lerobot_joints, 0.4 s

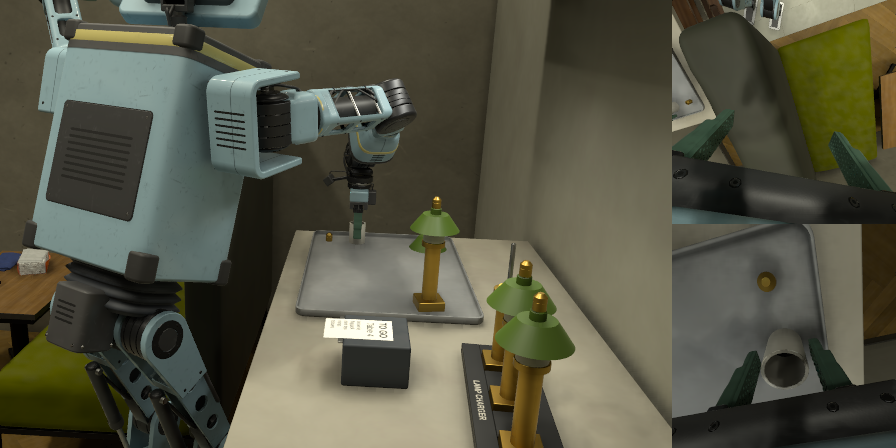R joints 113 19 -127 73 -73 58 -72, 560 -156 857, 0 0 -100, 86 50 0, 56. L joints 4 139 37 119 138 -79 46, 353 249 1213, 0 0 -100, 0 100 0, 110. Torso joints 470. Base. Camera -955 -1035 1382, 81 51 -28, 54 -84 4
{"right_j1.pos": 113.1, "right_j2.pos": 18.7, "right_j3.pos": -126.8, "right_j4.pos": 73.5, "right_j5.pos": -73.4, "right_j6.pos": 58.3, "right_j7.pos": -71.8, "right_grip.pos": 51, "left_j1.pos": 3.9, "left_j2.pos": 139.1, "left_j3.pos": 36.6, "left_j4.pos": 118.8, "left_j5.pos": 138.0, "left_j6.pos": -78.8, "left_j7.pos": 46.4, "left_grip.pos": 100, "t1.pos": 469.7, "forward.pos": 0.0, "left.pos": 0.0, "turn_left.pos": 0.0}

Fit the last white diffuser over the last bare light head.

{"right_j1.pos": 113.0, "right_j2.pos": 18.7, "right_j3.pos": -126.8, "right_j4.pos": 73.4, "right_j5.pos": -73.4, "right_j6.pos": 58.2, "right_j7.pos": -71.8, "right_grip.pos": 47, "left_j1.pos": 3.9, "left_j2.pos": 139.1, "left_j3.pos": 36.6, "left_j4.pos": 118.8, "left_j5.pos": 138.0, "left_j6.pos": -78.8, "left_j7.pos": 46.4, "left_grip.pos": 100, "t1.pos": 469.7, "forward.pos": 0.0, "left.pos": 0.0, "turn_left.pos": 0.0}
